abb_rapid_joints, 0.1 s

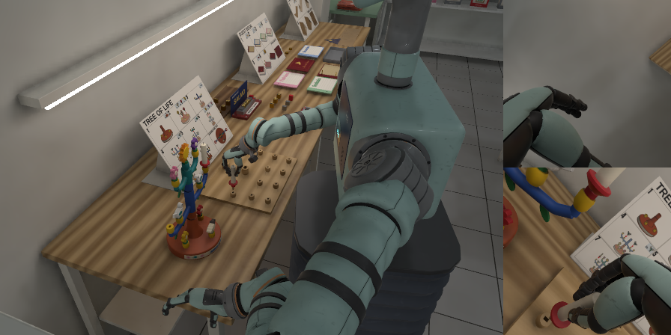R joints -7 45 -21 116 31 -75 72, 356 -331 120, 0 0 -100, 97 -25 0, 9, tips 12 27 105, 19 47 106, 4 50 105. L joints 49 74 -106 135 -3 -88 145, 348 262 206, 42 0 -91, -91 0 -42, 81, tips 13 10 103, 18 -89 104, 3 -90 105. Torso joints 444. Base. Camera 178 705 925, 9 -80 -60, -99 -11 0
T_ROB_R: MoveAbsJ [-7.0,45.2,-20.7,115.8,31.0,-74.7,72.4], vmax, fine, tool0;
T_ROB_R: g_MoveTo 9.0;
T_ROB_R: Set_thumb [12.5,26.9,104.6];
T_ROB_R: Set_index [18.7,47.2,105.8];
T_ROB_R: Set_middle [3.8,49.9,105.3];
T_ROB_L: MoveAbsJ [49.4,73.9,-105.6,134.6,-2.7,-88.5,144.9], vmax, fine, tool0;
T_ROB_L: g_MoveTo 80.6;
T_ROB_L: Set_thumb [12.7,10.4,103.3];
T_ROB_L: Set_index [17.8,-89.1,104.2];
T_ROB_L: Set_middle [3.4,-89.6,105.2];
Set_torso [443.8];
Set_base [0.0,0.0,0.0];

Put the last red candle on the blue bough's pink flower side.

T_ROB_R: MoveAbsJ [-5.4,46.2,-19.5,116.4,34.3,-77.0,72.3], vmax, fine, tool0;
T_ROB_R: g_MoveTo 0.0;
T_ROB_R: Set_thumb [14.3,41.0,99.6];
T_ROB_R: Set_index [16.6,37.3,101.7];
T_ROB_R: Set_middle [4.2,44.8,103.2];
Set_base [0.1,-0.1,0.0];
